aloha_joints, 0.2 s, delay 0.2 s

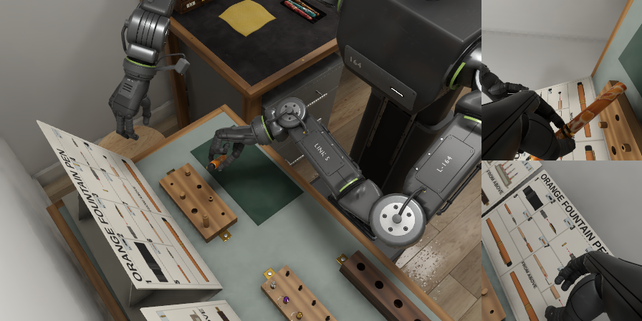R joints 118 52 -124 98 89 -43 27, 590 -237 223, 0 0 -100, 94 34 0, 29, tips 12 18 104, 20 60 105, 5 60 105, -8 34 55, -18 33 50. L joints 61 12 -88 112 -2 -73 28, 484 -118 131, 72 12 -68, -39 89 -25, 4, tips 13 -28 104, 13 -50 105, 6 -38 52, -9 -36 47, -18 -35 43. Torso joints 752. Base. Camera 791 344 917, -37 -45 -81, -78 63 0
[1.056, 0.210, -1.544, 1.946, -0.042, -1.282, 0.484, 0.05, 0.013, -0.028, 0.104, 0.013, -0.050, 0.105, 0.006, -0.038, 0.052, -0.009, -0.036, 0.047, -0.018, -0.035, 0.043, 2.068, 0.916, -2.160, 1.710, 1.560, -0.754, 0.472, 0.36, 0.012, 0.018, 0.104, 0.020, 0.060, 0.105, 0.005, 0.060, 0.105, -0.008, 0.034, 0.055, -0.018, 0.033, 0.050, 0.752, 0.000, 0.000, 0.000]

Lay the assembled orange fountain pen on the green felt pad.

[1.135, 0.148, -1.591, 1.960, 0.120, -1.449, 0.768, 0.00, 0.013, -0.035, 0.102, 0.015, -0.041, 0.102, 0.006, -0.038, 0.052, -0.009, -0.035, 0.047, -0.018, -0.035, 0.043, 2.070, 0.916, -2.158, 1.708, 1.564, -0.756, 0.469, 0.36, 0.012, 0.019, 0.104, 0.020, 0.060, 0.105, 0.005, 0.060, 0.105, -0.008, 0.034, 0.055, -0.018, 0.033, 0.050, 0.750, 0.000, 0.000, 0.000]
